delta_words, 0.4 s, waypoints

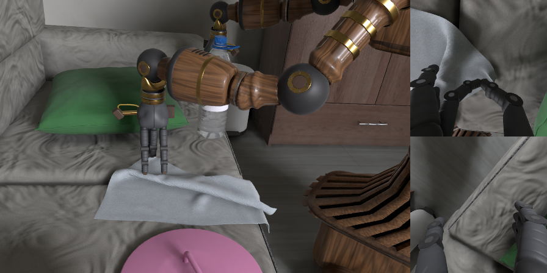R 69 414 1280, 0 100 0, -62 0 -79, 126, tips 0 -75 145, 23 74 147, 0 74 147, -23 74 147. L -98 474 798, 1 100 0, -20 0 98, 0, tips 0 11 144, 23 -79 145, 0 -1 145, -23 -83 144. Camera 514, 4 46 89, 100 -9 0

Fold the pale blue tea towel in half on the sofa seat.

R right 0 L right 1 up 11 away 7 ccw 9 open 33t500517501i500480487m500475503r500484489
